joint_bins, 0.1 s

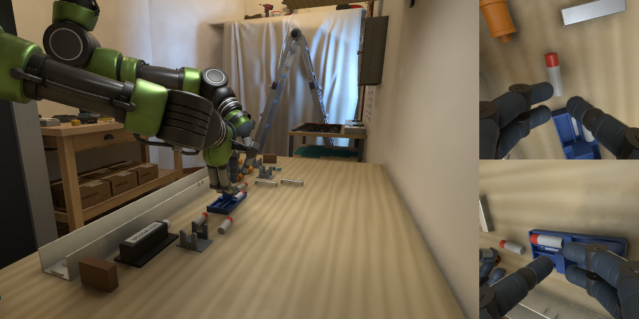R joints -34 2 70 83 -47 81, 403 162 60, 6 53 -85, -10 -84 -53, 9, tips 0 -14 145, 12 12 146, -12 12 146. L joints 25 -19 101 43 -57 113, 391 280 60, 10 -6 -99, 89 -44 11, 12, tips 0 15 145, 12 -13 147, -12 -14 147. Torso joints 826. Base. Camera 567 -397 246, -24 94 -22, 97 25 0

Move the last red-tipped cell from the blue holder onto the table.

128 128 128 128 128 128 20 128 128 128 128 128 128 128 128 128 134 129 125 139 116 113 7 128 128 128 128 129 128 128 129 128 128 128 128 128
